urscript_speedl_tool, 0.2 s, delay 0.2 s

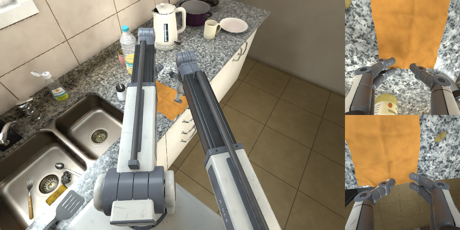R 53 685 578, 2 99 11, 60 -10 79, 28, tips 0 -24 146, 12 22 147, -12 22 147. L -117 684 688, -4 100 -6, -59 -7 -80, 29, tips 0 23 146, 12 -22 146, -12 -22 146. Camera 1634, 0 82 57, 100 0 0

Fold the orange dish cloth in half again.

speedl(in_tool([0.004, -0.031, -0.002, 0.07, -0.08, 0.00]), a=5) # right
rq_move(198) # right
set_thumb([0.000, 0.000, 0.000]) # right
set_index([0.000, 0.000, 0.000]) # right
set_middle([0.000, 0.000, 0.000]) # right
speedl(in_tool([0.004, 0.019, 0.000, 0.06, -0.02, 0.00]), a=5) # left
rq_move(196) # left
set_thumb([0.000, 0.000, 0.000]) # left
set_index([0.000, 0.000, 0.000]) # left
set_middle([0.000, 0.000, 0.000]) # left
